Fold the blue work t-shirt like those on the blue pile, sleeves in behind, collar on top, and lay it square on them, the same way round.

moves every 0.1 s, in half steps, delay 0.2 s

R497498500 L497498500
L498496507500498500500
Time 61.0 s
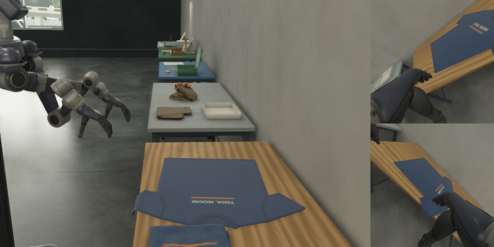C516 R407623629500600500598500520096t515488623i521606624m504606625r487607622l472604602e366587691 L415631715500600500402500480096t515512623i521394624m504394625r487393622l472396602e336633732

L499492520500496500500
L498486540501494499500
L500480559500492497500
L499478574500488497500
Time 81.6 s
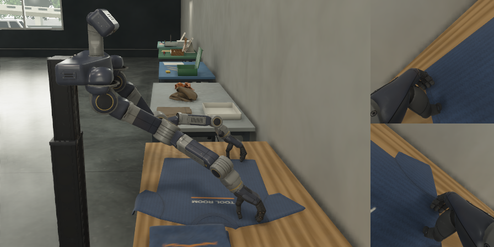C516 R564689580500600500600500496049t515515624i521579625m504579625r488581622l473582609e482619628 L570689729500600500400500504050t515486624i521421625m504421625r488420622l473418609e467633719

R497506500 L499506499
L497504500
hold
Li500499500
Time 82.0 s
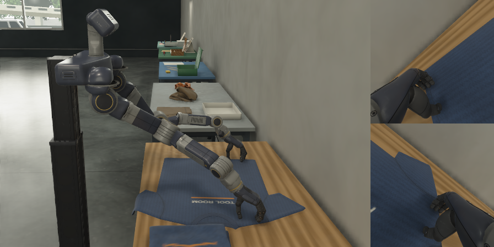C516 R564689580500600500600500496049t515515624i521579625m504579625r488581622l473582609e482619628 L570689729500600500400500504050t515486624i521421625m504421625r488420622l473418609e468633719

Ri500501500
Rr500496500l500497500 Lr500503500l500503500
R497506500500500503500t500506500i500497500m500499500r500493500l500494500 L497506500500500503500t500493500i500503500m500501500r500507500l500506500
R499508499t501514499i500493500m500497500 Lt501486499i500507500m500503500
R499508499500500503500t501523495i500488498m500494499 L497506500500500503500t502476495i500512498m500506499
R497508500t502527493i500485497m500492498r500497500l500497500 Lt502474493i500515497m500509498r500503500l500503500
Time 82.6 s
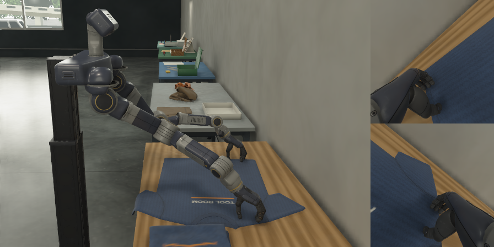C516 R564689580500600500600500496049t515515624i521579625m504579625r488577622l473579609e482619628 L570689730500600500400500504049t515485624i521422625m504421625r488423622l473421609e468632719

Ri500486498m500491499r500495500l500495500 Lt501482495i500513498m500509499r500505500l500506500
Rt500505499i500493499r500494500l500494500 Lt500496500i500506500r500506500l500507500
Rt499496503i500498501r500494500l500494500 Lt499504503m500503501r500507500l500507500
Rt499492504m500499501r500494500l500494500 Lt499506503i500500501r500506500l500506500
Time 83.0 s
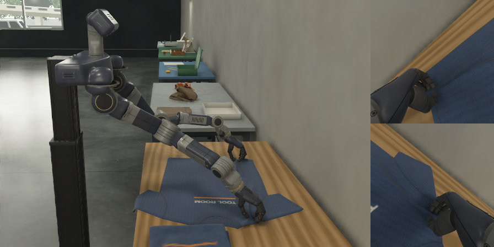C516 R564690580499600500600501496009t517543618i521564623m504570623r488572622l472574609e482619627 L570690730499600500400499504010t517459619i521436623m504431623r488429622l472427609e469632719

Rt499493503i500501501 Lt499505502m500501501
Rt499493502i500502501m500500501r500499500l500499500 Lt499506502i500499501r500501500l500501500
Rt499491502i500504501m500501501r500503500l500503500 Lt499509502i500496501m500499501r500497500l500496500
Rt499489502i500506501m500502501r500505500l500505500 L494506500t499510502i500494501m500497501r500494500l500494500
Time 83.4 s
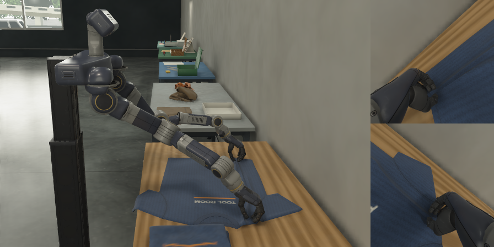C516 R564690580499600500600501496012t516537622i521563624m504567624r488564622l472566609e482619627 L570689730499600500400499504013t516463622i521437624m504433624r488436622l472435609e469632719

Rt500490502i500506502r500505500 Lt500509501
Rt500491502i500506502m500502502 Lt500507501i500495501m499497501
Rt500496501m500502501r500498500l500498500 Lt500501501i500498501m499499501r500503500l500503500
Rt500503500i500501500m499500500r500494500l500495500 Lt500494499i500501500m500501500r500506500l500506500
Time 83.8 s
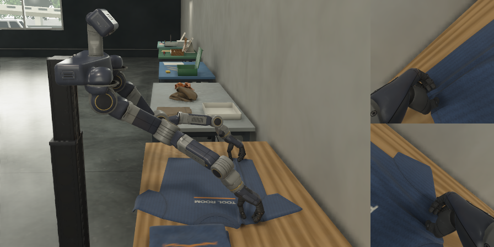C516 R564689580499600500600501496022t515529623i521566624m504568624r488568622l472570609e482619627 L570689730499600500400499504024t515472624i521434625m504432625r488431622l472430609e468632719

Rt500509498i500498499m500499499l500495500 Lt501489498i500504499m500502500
Rt501509498i500497499 Lt501488497i500505499m500502499
Ri500498500m500499500 Lt500494499i500503500
Rt500505499i500498500 Lt500496499i500502500m500501500r500501500l500501500
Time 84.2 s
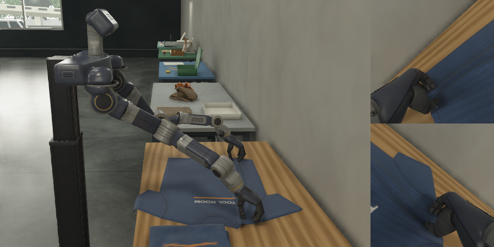C516 R564689580499600500600501496021t515530624i521566625m504567624r488564622l472567609e482619627 L570689730499600500400499504021t515469623i521434625m504433625r488436622l472434609e469632719

Rt501510497i500494499m500497500r500499500l500499500 Lt500493498i500504499m500502500r500502500
Rt501511496i500493498m500496499 Lt500494498l500502500
Rt501515494i500491497m500495499r500498500l500498500 Lt501490496i500507498m500504499
Rt501510496i500493498m500496499r500498500l500498500 Lt501490496i500507498r500501500
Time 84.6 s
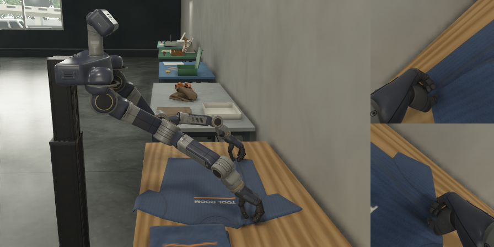C516 R564690580499600500600501496010t516539621i521563624m504565624r488563622l472565609e482619627 L570689730499600500400499504011t516462622i521437624m504435624r488437622l472436609e469632719

Rt501512495i500491498m500496499 Lt502484494i500510497m500505499
Rt501513494m500496499r500498500l500498500 Lt502484493i499510497r500501500l500501500
Rt501514494i499489497m500495499 Lt502484493i499511497m500505499r500502500l500502500
Rt501515493r500498500l501498500 Lt502483492i499512496m500505498r500502500
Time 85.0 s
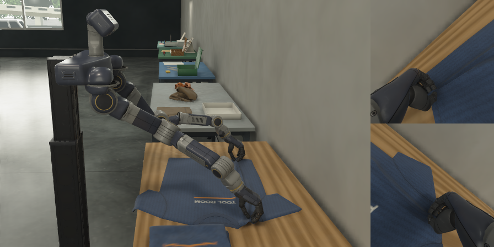C516 R564690580499600500600501496001t517545620i521560624m504561623r488561622l472563609e482619627 L570690730499600500400499504003t516457621i521440624m504438624r488439621l472437609e468632719

Ri499488496m500495499r500498500l501498500 Li500513496m500505499r500502500l501502500
Rt502516493m500494499r500498500l500498500 Lm500505498r500502500
Ri500487496 Lt502482492l500502500
Rt502517492m501494498r500498500l500499500 Li499514495m501505498r500502500
Rt502518492l500498500 Lm501506498
Ri500486495m501494497r500498500 Lt502481491l500501500
hold
Rm500493497 Lr500501500
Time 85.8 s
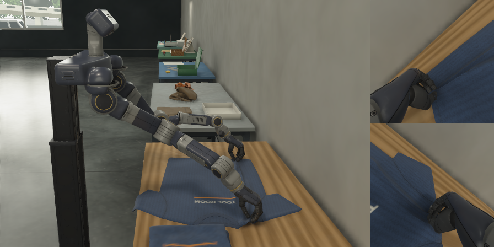C516 R564689580499600500600501496000t517545621i521559625m504560624r488557622l472559609e482619627 L570689730499600500400499504001t517456621i521440625m504440624r488443622l472441609e468632719

Rt501519491l500499500 Li499515495
hold
Lm500506498l500501500
Ri498485495r500499500
Lt502480491m500506498r500501500
L496506498
R497500500i500484494m500493497 L496500498i499515494
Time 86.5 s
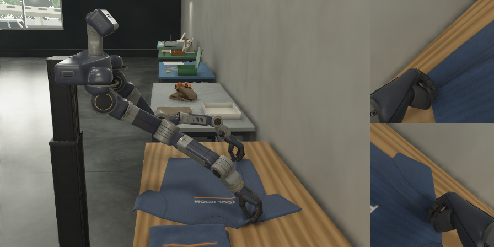C516 R564689580499600500600501496000t517545621i521560625m504560624r488555622l472557609e482619627 L570689730499600500400499504001t517456621i521440625m504441624r488444622l472443609e469632719

R497490500500500500500r500499500 L496490501t502479490i499516494m500507497r500501500l500501500
R499476501t502520490l500499500 L497474503
R498460504500500497500m501493498 L497460505500500497500r500501500
R497450505500500494500 L495450510500500494500i498517494r500501500
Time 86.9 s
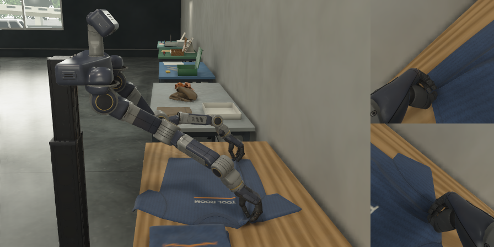C516 R564688580499600500600501496000t517545621i521560625m504559624r488555622l472557609e482619628 L570688730498600500400498504000t517456622i522440625m504441624r488445622l472443609e468632719

R497448508499500493500e503482521 L494448511500500492500
R501448510499498490500m500493497r500499500 L495448512499498490500l501501500
R502448511501498489500i499483494 L495448512499498490500m501507497r500501500
R501446510501498489500 L495446512501500489500
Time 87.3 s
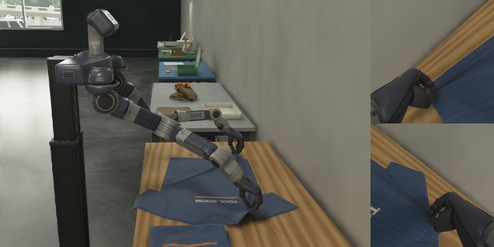C516 R564678582503600500600497496000t517545621i521560625m504558625r488554622l472556609e482616632 L570678732503600500400503504000t516456622i520440626m504442624r488446622l472444609e466634719

R501446510501500489500t502521490l501499500 L497446511501500489500
R502446511499500487500m501493497e497484521 L495444512499498487500
R501446513499498487500r500499500 L495446512499498487500
R501446513501498489500i498482493 L495446515501498489500
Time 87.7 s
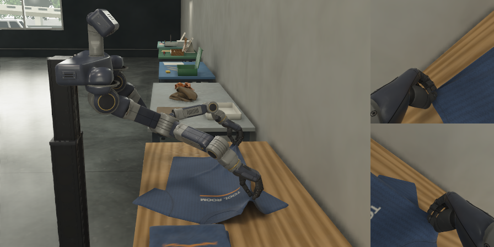C516 R566666584512599500599488497000t517545622i522560626m504558625r488553622l472555609e480614637 L570666734512599500401512503000t516456622i520440626m505442624r488446622l473445609e464636720

R502446511499500490500m500492497 L496446514499498490500
R502446511501500489500 L496444514499500487500
R501448510499498487500e499486514 L495446512499500487500
R501448510499498487500l500499500 L494448511501498489500
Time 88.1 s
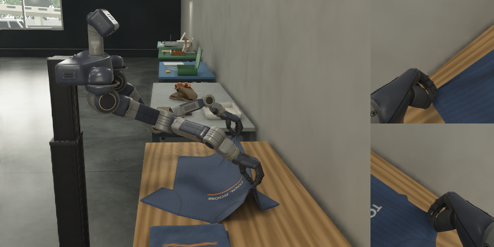C516 R567655587521598499598479498000t517545622i521560626m504557625r488553622l473555609e479611642 L569655737521598500402521502000t516456622i520440626m505442624r488446622l473445609e463636720

R501450510501498489500t502522490 L497450511501498489500
R501452510501498489500 L497452511499500490500
R501456507500500492500t502522489 L497456511499500490500
R501466507500500494500i499480492m501492496r500499500 L495464510
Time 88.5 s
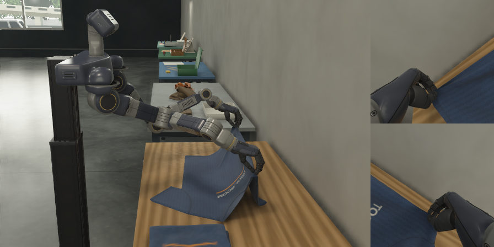C516 R568643590530595500595470499000t517545622i520560626m504557625r488553622l473554609e479609645 L569644740529596500404529501000t516456622i520440626m505442624r488446622l473445609e463637721

R500476506500500494500t502522489l500499500e501488507 L497476505500498494500
L497486503
hold
R497498497m500491496
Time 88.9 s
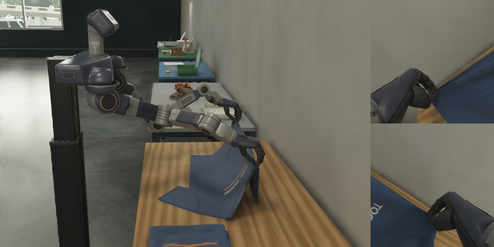C516 R568637592534594500594466499000t516545622i519561626m505558625r488552622l473553609e478607647 L569637742534594500406534500000t516456622i520440626m505442625r488446622l473445609e464636722

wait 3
R497498497
hold
hold
R497500497
hold
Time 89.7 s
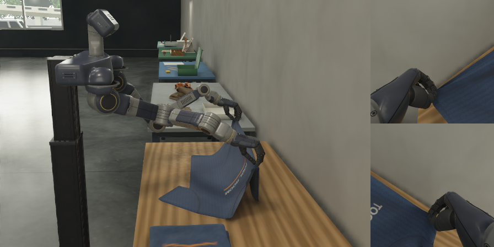C516 R568637591534594500594466499000t516545622i519561626m504557625r488552622l473553609e478606647 L569637742534594500406534500000t516456622i520440626m505442625r488446622l473445609e464636722

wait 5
R500488500499500499500 L500488500
R504478502499500496500 L501478501500500497500
R508466503500498494500 L503464503500500494500
R511456503502498493500 L505454506500500492500
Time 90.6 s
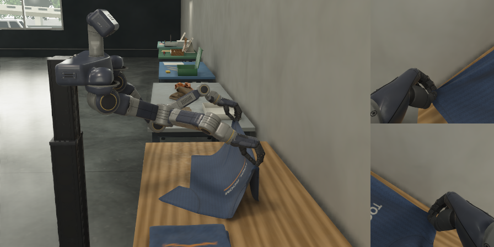C516 R569636591535594500594465499000t516545622i519561626m504557625r488552622l473553609e478606647 L569636742534594500406534500000t516456622i520440626m505442625r488446622l473445609e464636722

R512448505500500492500 L508446506499498490500
R514446506499500490500e507478502 L507446505499498490500t502479490
R514444506501498489500e508476500 L507442505501498489500
R514440506501498489500e508474500 L507442507501498489500m500508497
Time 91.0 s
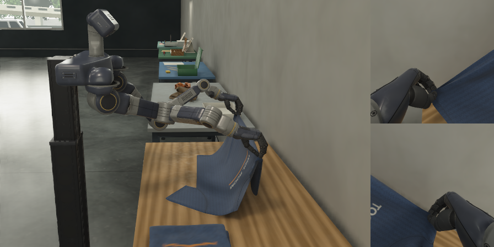C516 R572627592539592500592461500000t516545622i519561626m504557625r488552622l473553609e480603647 L571628743539592500408539500000t516455622i520440626m505441625r488446622l473445609e466633723

R515440505501498489500e508474500 L508440506501500489500i500518493
R515440505501500489500 L508440506501500489500r500501500
R515440505501500489500 L508440506501498489500t502479489l500501500
R515440508501498489500 L510438508501498489500
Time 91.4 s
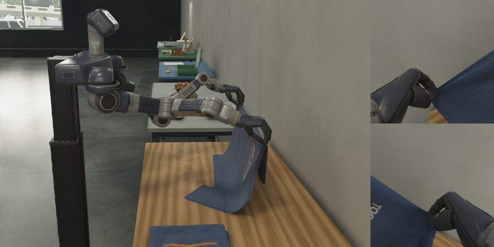C516 R576615594547589501589453501000t516545622i519561626m504557625r488552622l473553609e481598648 L574615745547588501412547499000t516455622i521440626m504441625r488446622l473445609e470629724

R517440507501498489500 L510440508501498489500
R515442505501498489500e509476495 L508440506501498489500
R517440504499500487500e509474495 L510440505501498489500
R518440505499500487500e507472496 L511440506501498489500
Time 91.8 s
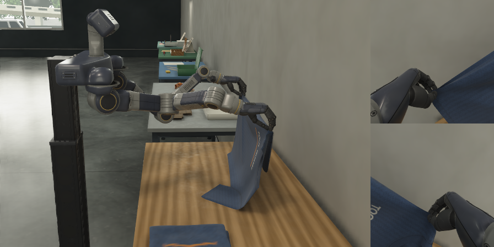C516 R580602596553585502585447502000t516546622i519561626m504557625r488552622l473553609e483593647 L577602746554584501416554498000t517455622i522440626m504441625r488447622l473446609e474624726

R520442504499498490500e509474492 L512440505499500490500
R522442504500498492500 L514440504499500490500
R524444503502498490500 L515442505502498490500
R524444503502500490500 L517444504502498490500
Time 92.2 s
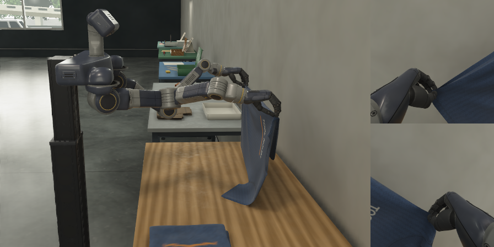C516 R585589597560580502580440503000t516546622i519561626m504557625r488552622l473553609e484587647 L580589748560580502420560497000t517455622i522440626m504441625r488447622l473446609e478618727

R524444506499500490500 L517444504500498492500
R525444504499498490500 L517444504499498490500
R524444503502498490500e512472481 L517444504501498489500
R524444503502498490500e510470481 L515444502502498490500e504478499
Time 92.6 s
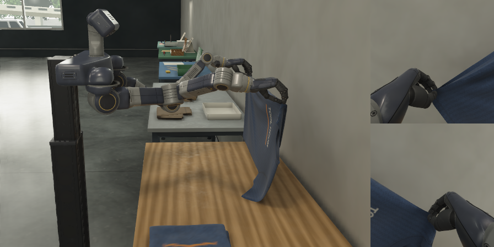C516 R591577598565576502576435503000t516546622i518561626m504557625r488552622l473553609e487582644 L584577749565576503424565497000t517455622i522440626m504442625r488447622l473446609e481611728

R522446504499498490500e510474481 L515444502500498492500e516460499
R521450503499500490500 L517448504500498492500
R521450503500500492500 L514448504500498492500
R518456502502498493500 L511456503500498492500
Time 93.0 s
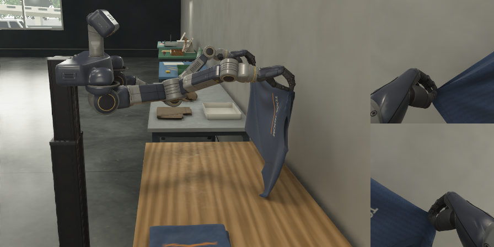C516 R597566600570571504571430504000t516546622i518561626m504557625r488552622l473553609e489576640 L589566750570571504429570496000t517455622i522440626m504442625r488447622l473446609e484603729

R514464501502500493500 L508462503
R508474500500500494500 L506476500502500496500
L500486500
hold
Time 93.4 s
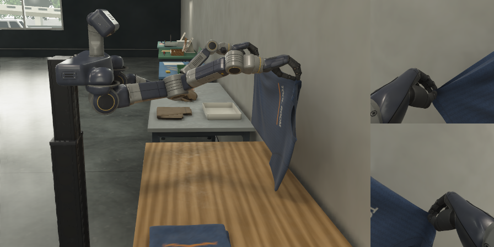C516 R602556600573568505568426504000t516546622i518561626m504557625r488552622l473553609e490572636 L593556751573568505432574495000t517455622i522440626m504442625r488447622l473446609e486595729

R496498498
hold
hold
hold
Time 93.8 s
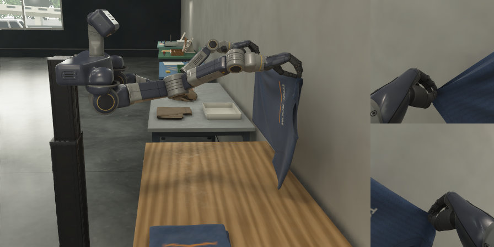C516 R603555601574567505567426505000t516546622i518561626m504557625r488552622l473553609e490572635 L593554751574567505433574496000t517455622i522440626m504442625r488447622l473446609e487594729

hold
L496498496
hold
L496498498
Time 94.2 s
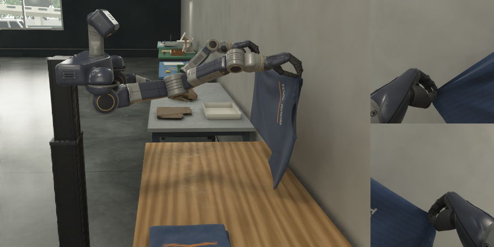C516 R603555601574567505567426505000t516546622i518561626m504557625r488552622l473553609e490572635 L593555751574567505433574496000t517455622i522440626m504442625r488447622l473446609e487594729

hold
hold
hold
hold
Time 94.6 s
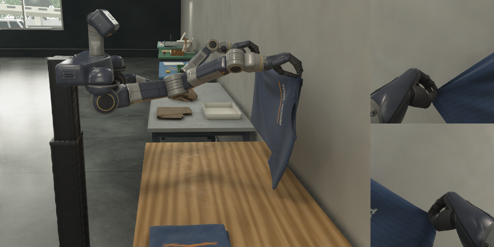C516 R603555601574567505567426505000t516546622i518561626m504557625r488552622l473553609e490572635 L593555751574567505433574496000t517455622i522440626m504442625r488447622l473446609e487594729

hold
hold
hold
hold
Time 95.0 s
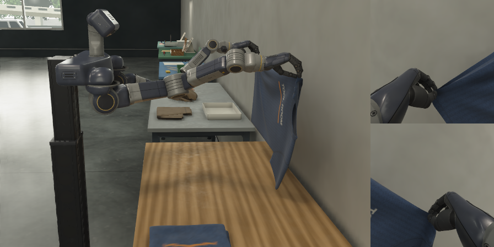C516 R603555601574567505567426505000t516546622i518561626m504557625r488552622l473553609e490572635 L593555751574567505433574496000t517455622i522440626m504442625r488447622l473446609e487594729

hold
hold
hold
hold
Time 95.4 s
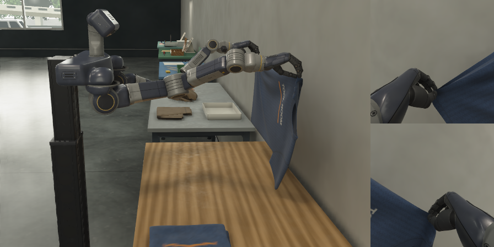C516 R603555601574567505567426505000t516546622i518561626m504557625r488552622l473553609e490572635 L593555751574567505433574496000t517455622i522440626m504442625r488447622l473446609e487594729

hold
hold
R492506500 L490506498
R485514498 L485514498499500501500
R479526497500500503500 L479524497
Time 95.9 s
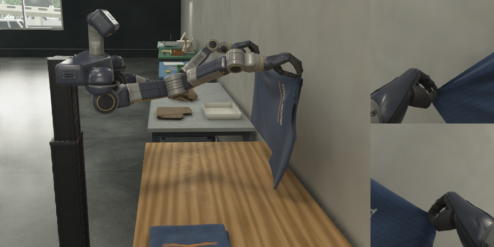C516 R603555601574567505567426505000t516546622i518561626m504557625r488552622l473553609e490572635 L593555751574567505433574496000t517455622i522440626m504442625r488447622l473446609e487594729

R472534496e493518517 L473534497500500503500
R466538498500500503500e492520521 L466540495501500504500
R462538497501500504500e489518523 L462538497501500504500
R459538496500500506500e490522522 L459536496500500503500
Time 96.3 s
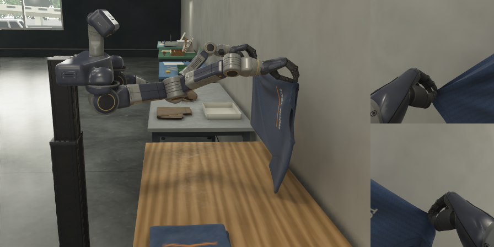C516 R599560600573568505568427505000t516546622i518561626m504557625r488552622l473553609e489575639 L589560751573568505432573495000t517455622i522440626m504442625r488447622l473446609e485601728

R456540496 L456538496498500504500
R453538496500500503500 L453538496
R452538495501500504500 L452536497500500503500
R452536495e485518522 L452536497501500504500
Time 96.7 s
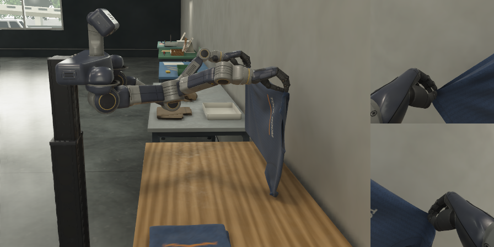C516 R591569600571570504570428505000t516546622i518561626m504557625r488552622l473553609e486581644 L581569750571570505430572495000t517455622i522440626m504442625r488447622l473446609e481611727

R452536495498500504500 L451536496500500506500
R451536496 L451536496
R451534496500500503500 L451534496500502503500
R449536494501500504500 L451536496500502503500
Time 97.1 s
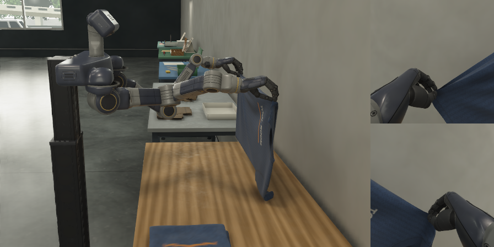C516 R581578599570572504571430505000t516546622i518561626m504557625r488552622l473553609e483586649 L571578750569572505428570495000t517455622i522440626m504442625r488447622l473446609e476621727

R452536495 L452534495498500504500
R452538495501500504500e484518515 L452536495
R452538495 L452536495501500504500
R452538495500500503500 L452538497
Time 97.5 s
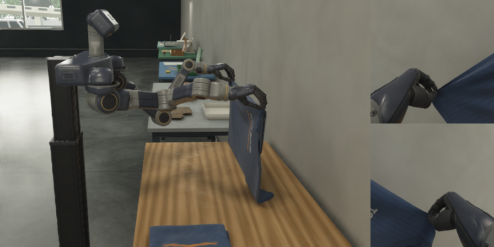C516 R570586599568573504573432504000t516546622i518561626m504557625r488552622l473553609e479592653 L560586749568573504427568495000t517455622i522440626m504442625r488447622l473446609e469630725

R453538496 L452538497500500503500
R453540496500498503500 L453538496
R452540495e482524510 L453538496
R454540493500500503500 L453538496500500503500
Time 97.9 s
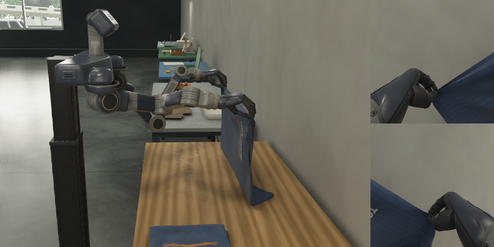C516 R560594598567574504574433504000t516546622i518561626m504557625r488552622l473553609e474598656 L550594748567574505426567495000t517455622i522440626m504442625r488447622l473446609e461638723

R455538495 L453538496
R453540496 L455538495
R453540496500500503500e478526506 L455540495
R453540496e478522506 L453540496500500503500
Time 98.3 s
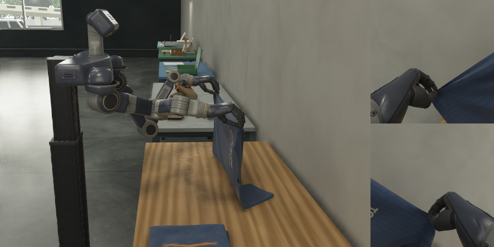C516 R550603597566575504575434505000t516546622i518561626m504557625r488552622l473553609e470603658 L541603748566575505425566495000t517455622i522440626m504442625r488447622l473446609e451645721

R455540495e478524506 L453538496
R455540495 L453538496
R453540496500500503500 L455540498
R453540496 L455540498500502503500
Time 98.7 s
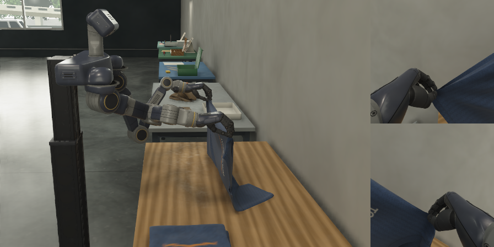C516 R541612597565576504576435505000t516546622i518561626m504557625r488552622l473553609e465609659 L531612747565576505424565495000t517455622i522440626m504442625r488447622l473446609e439651717

R453540496e473522503 L453538496
R455540495e476518503 L453538496
R455540495500500503500e476518503 L453540496
R453540496e474516504 L453540496500500503500
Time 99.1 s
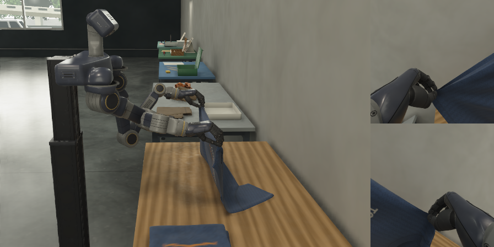C516 R531621596564577504576436505000t516546622i518561626m504557625r488552622l473553609e459615660 L521621746564577504423564495000t517455622i522440626m504442625r488447622l473446609e426654713

R453540496 L453538496
R455540495501500501500 L455540498
R456538496 L456540496500500503500
R456538496500500503500 L456536496
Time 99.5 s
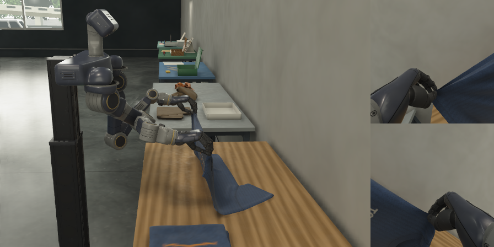C516 R521630595563577503577436505000t516546622i518561626m504557625r488552622l473553609e453619661 L511630746563577504423563495000t517455622i522440626m504442625r488447622l473446609e412655707

R458536495 L458534498
R459534496500500503500e492502500 L459536496
R462532497 L463532498
R472526498 L472524498500500503500
